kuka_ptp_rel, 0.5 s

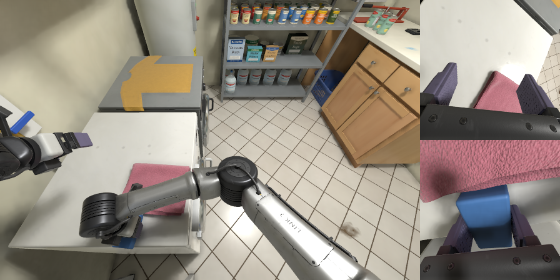R joints 72 -13 -89 86 -107 90 115, 354 220 22, -3 6 -100, -28 -96 -5, 56. L joints 104 67 -96 119 -112 64 71, 546 315 226, 65 -10 -75, 13 -96 24, 91. Torso joints 365. Base. Head -12 53. Camera 233 -15 576, 59 -12 -80, -20 -98 0

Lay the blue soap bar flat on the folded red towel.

R: PTP_REL {A1 5.01, A2 2.93, A3 5.31, A4 4.17, A5 4.94, A6 4.74, A7 0.42}
R: GRIP(49.8)
L: PTP_REL {A1 -1.11, A2 -0.87, A3 -0.43, A4 0.35, A5 -0.78, A6 -0.14, A7 0.24}
